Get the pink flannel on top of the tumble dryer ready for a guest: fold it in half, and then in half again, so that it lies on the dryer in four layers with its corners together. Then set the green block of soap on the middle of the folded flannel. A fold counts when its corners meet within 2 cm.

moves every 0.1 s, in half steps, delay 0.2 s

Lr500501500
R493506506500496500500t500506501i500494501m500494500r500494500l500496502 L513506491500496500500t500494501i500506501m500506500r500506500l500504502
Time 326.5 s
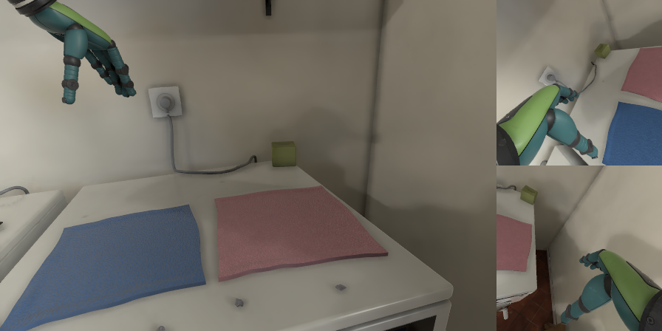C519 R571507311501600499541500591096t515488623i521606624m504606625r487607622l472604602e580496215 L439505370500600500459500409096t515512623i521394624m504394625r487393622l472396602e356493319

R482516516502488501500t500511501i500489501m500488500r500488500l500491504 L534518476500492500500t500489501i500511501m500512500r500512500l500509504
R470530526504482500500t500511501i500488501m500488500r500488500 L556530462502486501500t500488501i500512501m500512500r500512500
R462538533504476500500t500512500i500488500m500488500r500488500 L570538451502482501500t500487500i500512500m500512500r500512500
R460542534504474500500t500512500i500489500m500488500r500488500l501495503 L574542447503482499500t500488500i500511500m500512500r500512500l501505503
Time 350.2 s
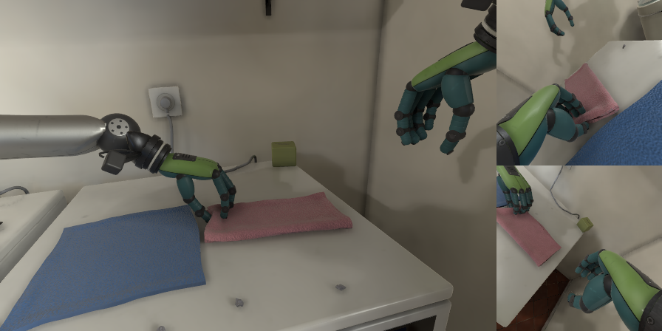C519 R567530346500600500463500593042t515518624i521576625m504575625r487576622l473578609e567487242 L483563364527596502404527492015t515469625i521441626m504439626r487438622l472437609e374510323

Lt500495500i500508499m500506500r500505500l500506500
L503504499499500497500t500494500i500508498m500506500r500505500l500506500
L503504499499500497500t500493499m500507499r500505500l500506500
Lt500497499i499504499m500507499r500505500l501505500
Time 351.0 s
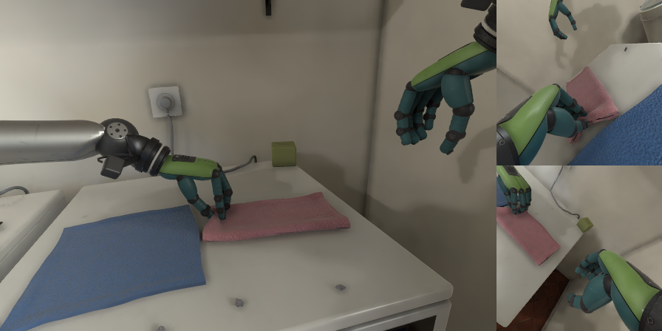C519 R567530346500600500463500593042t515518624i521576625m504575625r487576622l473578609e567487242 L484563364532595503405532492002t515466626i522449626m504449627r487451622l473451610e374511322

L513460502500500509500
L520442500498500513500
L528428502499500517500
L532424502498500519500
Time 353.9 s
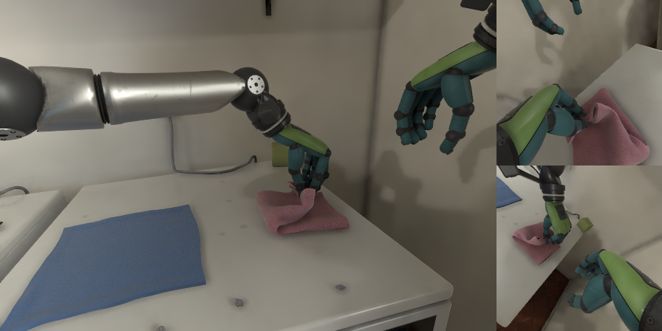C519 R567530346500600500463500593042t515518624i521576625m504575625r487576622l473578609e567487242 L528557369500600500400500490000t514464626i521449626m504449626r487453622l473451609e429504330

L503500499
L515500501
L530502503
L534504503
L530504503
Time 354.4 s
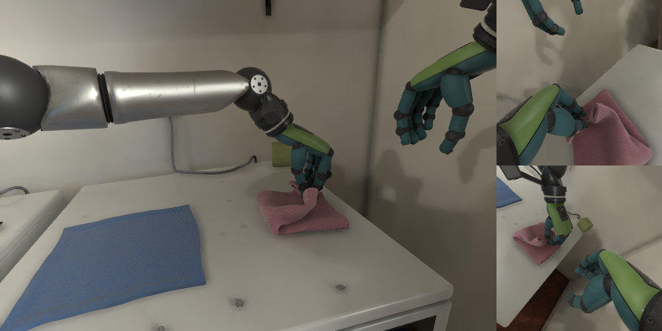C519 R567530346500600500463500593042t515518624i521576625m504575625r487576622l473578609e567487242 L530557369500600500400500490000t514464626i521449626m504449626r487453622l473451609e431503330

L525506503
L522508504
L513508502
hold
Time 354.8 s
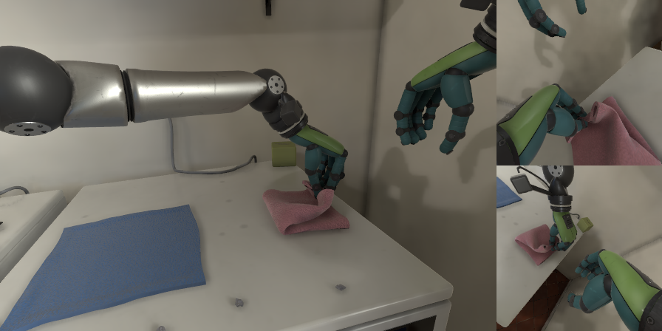C519 R567530346500600500463500593042t515518624i521576625m504575625r487576622l473578609e567487242 L536558370500600500400500490000t514464626i521449626m504449626r487453622l473451609e439502328

hold
L500500500
hold
L494500499
L487500498
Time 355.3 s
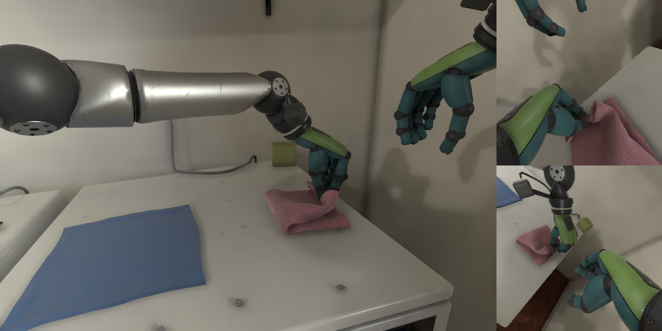C519 R567530346500600500463500593042t515518624i521576625m504575625r487576622l473578609e567487242 L537559370500600500400500490000t514464626i521449626m504449626r487453622l473451609e442502327

hold
hold
hold
hold
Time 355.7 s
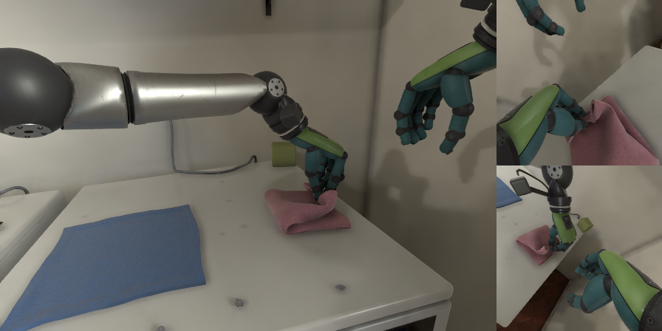C519 R567530346500600500463500593042t515518624i521576625m504575625r487576622l473578609e567487242 L536559370500600500400500490000t514464626i521449626m504449626r487453622l473451609e439503327

L500498500t502483494i500507497m500500499r499495502l498496501
L500496500t500508502i501483504m499478504r498475505l494477503
L500496500t500537500i501457502m500454502r497452502l497455498
L500496500t501548497i500452499m500454499r499455499l501454492
L500494500i499468497m501471497r502468495l504472492
L500492500i499483496m500485497r503485496l503487494
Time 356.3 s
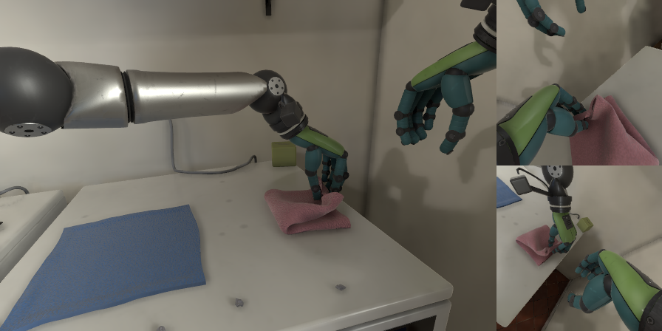C519 R567530346500600500463500593042t515518624i521576625m504575625r487576622l473578609e567487242 L536558370500600500400500490014t514468626i522440628m503436629r485436626l468436612e439502327

L505484498r502493498l502495497
L512476497m500497499r501497499e506482505
L517468497
L515462501
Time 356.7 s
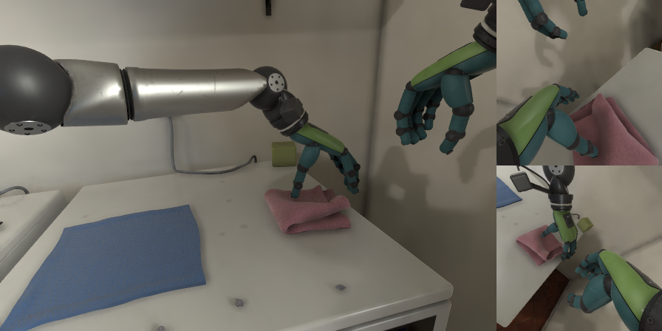C519 R567530346500600500463500593042t515518624i521576625m504575625r487576622l473578609e567487242 L536557370500600500400500490096t515512623i521397625m504395626r487395622l471397603e439502328

L512464503
L506468507500498500500
L495470515501492498500
L482472525504486497500
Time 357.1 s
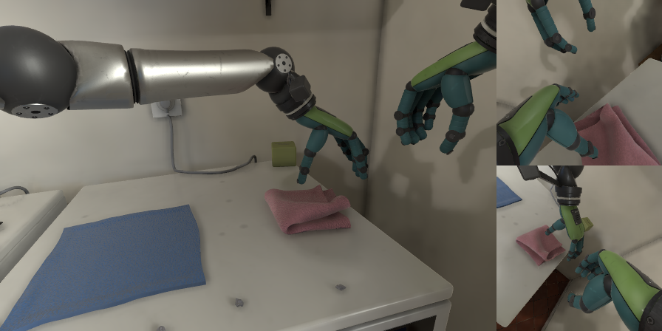C519 R567530346500600500463500593042t515518624i521576625m504575625r487576622l473578609e567487242 L539549369500600500400500490096t515512623i521394624m504394626r487393621l472397603e442497329

L462474537505476494500
L452478546507470490500
L450488549505468489500
L456494546505468489500
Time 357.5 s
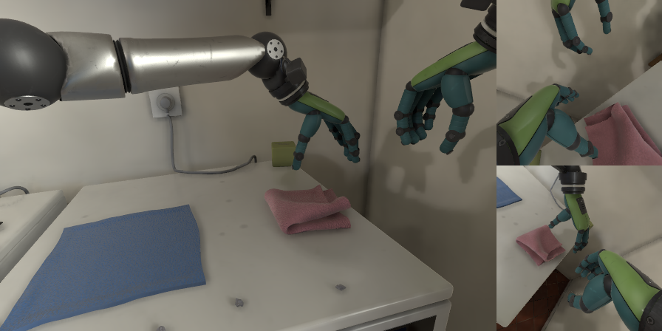C519 R567530346500600500463500593042t515518624i521576625m504575625r487576622l473578609e567487242 L537543374502600502402502483096t515512623i521394624m504394626r487393621l472397603e436495331

L462498542504470491500e455500510
L465500541506472492500
L469502543506472492500
L470506544506472492500
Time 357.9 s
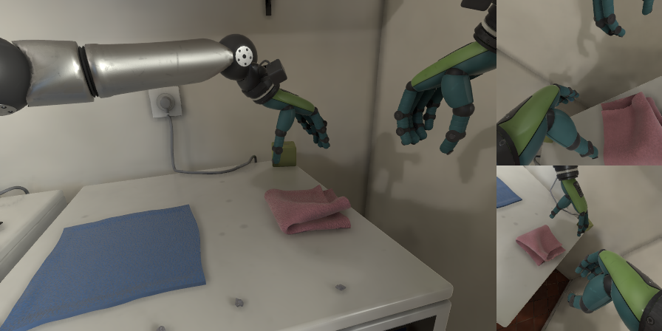C519 R567530346500600500463500593042t515518624i521576625m504575625r487576622l473578609e567487242 L527540384509599507409511460096t515512623i521394624m504394626r487393621l472397603e424496334

L470506544506472492500
L470510544506472492500
L475512543504474491500
L477516544504474491500
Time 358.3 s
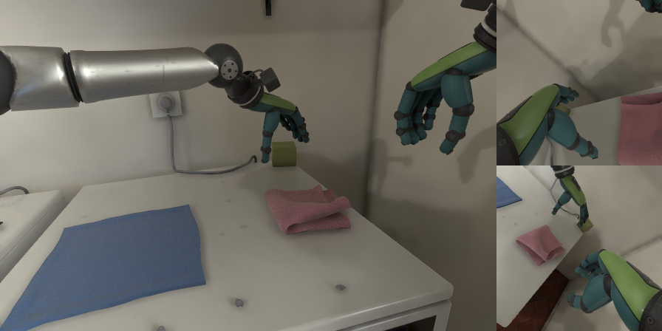C519 R567530346500600500463500593042t515518624i521576625m504575625r487576622l473578609e567487242 L519541395513598515422519440096t515512623i521394624m504394626r487393621l472397603e418498335

L477520544506472492500
L480520542506472492500
L486520535505476494500
L490520526504482495500
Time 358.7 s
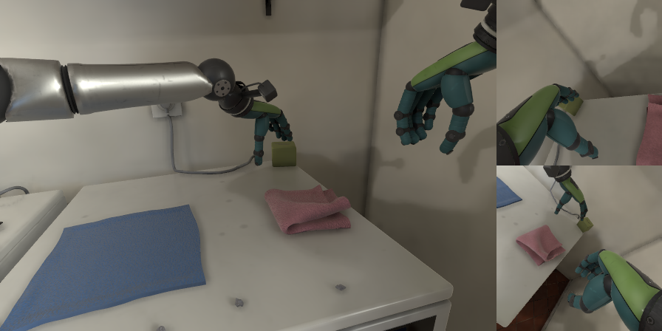C519 R567530346500600500463500593042t515518624i521576625m504575625r487576622l473578609e567487242 L514544405516596521437527427096t515512623i521394624m504394626r487393621l472397603e417501334

L495512515
L497504505
hold
hold
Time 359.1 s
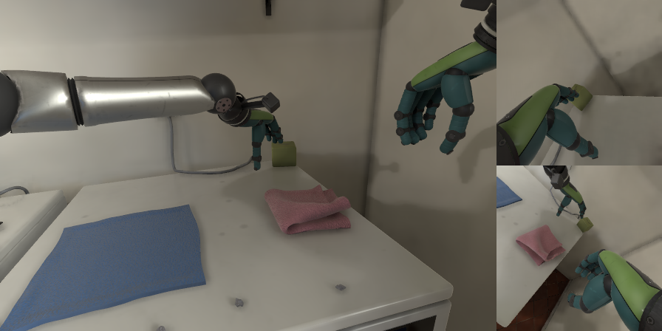C519 R567530346500600500463500593042t515518624i521576625m504575625r487576622l473578609e567487242 L512548411517595526448531420096t515512623i521394624m504394626r487393621l472397603e419504332

L500500500
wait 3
Lt507507498i500501501
Lt507512496
Lt507511496i500501500
Lt508508496i500499500
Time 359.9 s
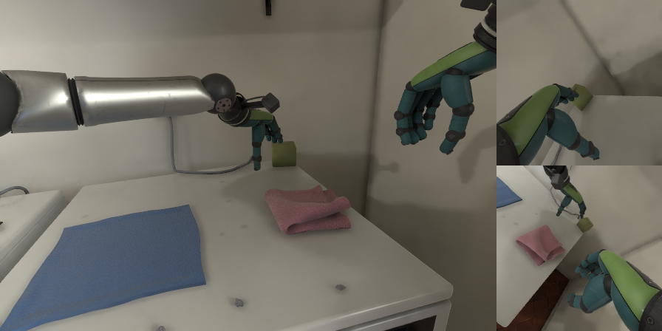C519 R567530346500600500463500593042t515518624i521576625m504575625r487576622l473578609e567487242 L511548411517595526448531420096t519516622i521394624m504394626r487393621l472397603e419504332

Lt509507496i500497499
Lt508507496
Lt506506496
Lt504506496
